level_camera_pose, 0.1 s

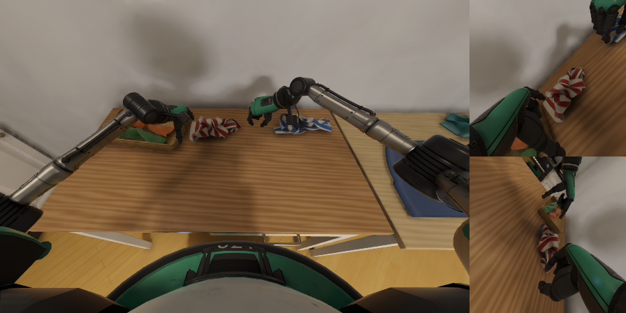R 91 439 476, 0 97 24, -98 -4 17, 13, tips 15 27 124, 15 67 125, 6 43 74, -10 40 66, -21 40 59. L -188 433 443, 3 99 10, -26 10 -96, 72, tips 15 12 123, 15 -106 123, 6 -44 74, -10 -40 66, -21 -39 60. Base. Head 0 52. Camera 1381, 0 81 58, 100 0 0
R523610369500597524402496517013t500500500i500500500m500500500r500500500l500500500 L453608361503599510474510404072t500500500i500500500m500500500r500500500l500500500 B500500500 E500500

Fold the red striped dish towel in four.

R521612373498597524401494514013 Lr500500501l501500501
